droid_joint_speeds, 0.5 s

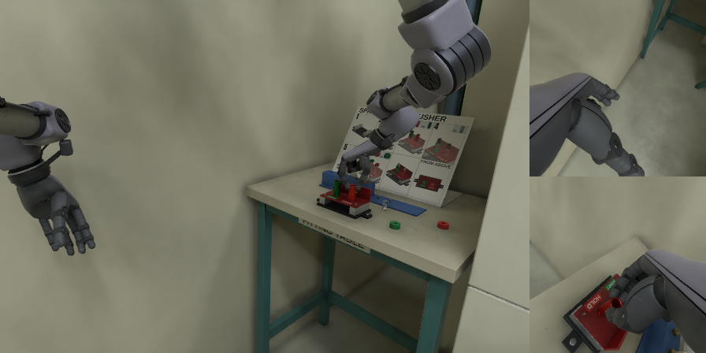R joints -7 37 81 73 -59 -70, 363 -437 944, -1 0 -100, 64 77 -1, 13, tips 15 32 123, 22 59 125, 5 61 124, -12 41 58, -27 39 53. L joints -39 6 114 21 -70 8, 128 230 934, -52 -32 -79, -84 1 54, 96, tips 15 12 123, 26 -105 124, 5 -106 125, -16 -106 122, -40 -102 103. Torso joints 730. Base. Camera -488 -38 1253, 94 -15 -30, -16 -99 1

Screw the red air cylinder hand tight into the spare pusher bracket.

[-0.32, -0.39, 0.31, -1.83, 0.62, 2.59, 1.00, 0.000, -0.006, 0.004, 0.000, 0.000, 0.000, 0.000, 0.002, 0.002, 0.000, 0.003, -0.003, 0.000, 0.001, -0.003, 0.00, -0.01, 0.00, 0.00, 0.00, 0.00, 0.00, 0.000, 0.000, 0.000, 0.000, 0.000, 0.000, 0.000, 0.000, 0.000, 0.000, 0.000, 0.000, 0.000, 0.000, 0.000, 0.000, 0.000, 0.000, 0.000]
